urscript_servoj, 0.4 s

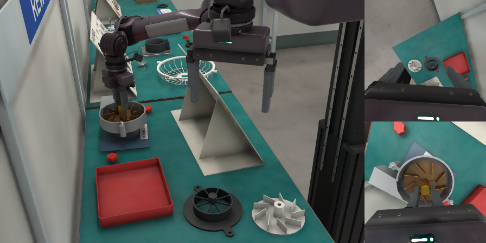R joints 16 22 15 61 -66 -72 12, 479 -405 900, 0 1 -100, -52 85 0, 25. L joints 130 62 -124 136 -79 14 -145, 344 236 1208, 0 0 -100, 82 -57 0, 110. Torso joints 946. Base. Camera 562 795 1514, -20 -84 -50, -97 26 -4
servoj([0.2821, 0.3761, 0.2640, 1.0626, -1.1456, -1.2629, 0.2053]) # right
rq_move(197) # right
servoj([2.2718, 1.0861, -2.1602, 2.3791, -1.3790, 0.2419, -2.5291]) # left
rq_move(0) # left
set_torso([0.946])
set_base([0.000, 0.000, 0.0000])

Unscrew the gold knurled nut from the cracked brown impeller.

servoj([0.3410, 0.5398, -0.0203, 1.0098, -1.2656, -1.0285, -0.3880]) # right
rq_move(255) # right
servoj([2.2714, 1.0847, -2.1599, 2.3784, -1.3787, 0.2422, -2.5285]) # left
set_base([0.000, 0.000, -0.0002])
